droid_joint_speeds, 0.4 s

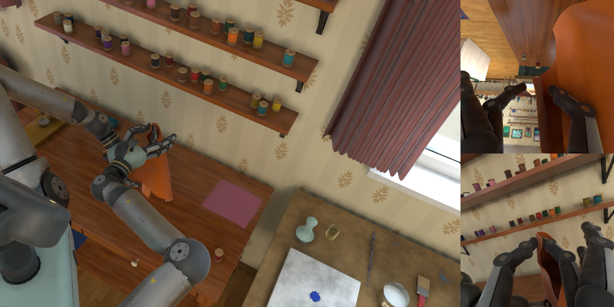R joints 108 -23 -100 99 2 -74 -148, 382 421 1210, 65 74 14, 75 -62 -21, 0, tips 0 -6 145, 23 78 145, 0 6 149, -23 78 145. L joints 27 140 -65 136 6 34 -15, 347 390 1015, 50 -55 -67, 75 66 1, 36, tips 0 27 145, 23 -103 129, 0 -26 147, -23 -102 129. Torso joints 678. Camera 225 -409 2016, 33 61 -72, 93 -33 15

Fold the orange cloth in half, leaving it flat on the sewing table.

[0.00, 0.00, 0.00, 0.00, 0.00, 0.00, 0.00, 1.00, 0.000, 0.000, 0.000, 0.000, 0.000, 0.000, 0.000, 0.000, 0.000, 0.000, 0.000, 0.000, 0.00, -0.01, 0.01, 0.00, 0.00, 0.00, 0.00, 0.72, 0.000, 0.000, 0.000, 0.000, 0.000, 0.000, 0.000, 0.000, 0.000, 0.000, 0.000, 0.000, 0.000]
